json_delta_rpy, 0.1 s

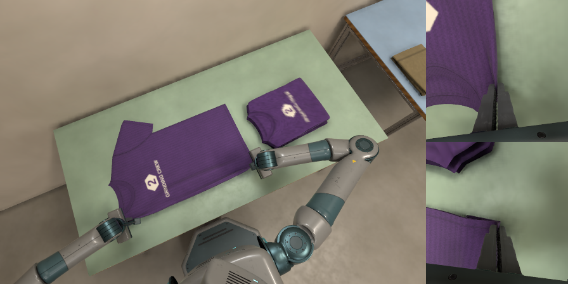R 413 -314 23, 18 0 -98, -98 -1 -18, 4. L 409 319 23, 17 0 -99, -99 -1 -17, 4. Base. Camera 200 -48 1234, 32 -10 -94, -40 -92 -3

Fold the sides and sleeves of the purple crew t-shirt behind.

{"right": {"position": {"x": 2.1, "y": 0.0, "z": 4.0}, "grip": 0.01}, "left": {"position": {"x": 2.2, "y": 0.0, "z": 3.0}, "grip": 0.00}}
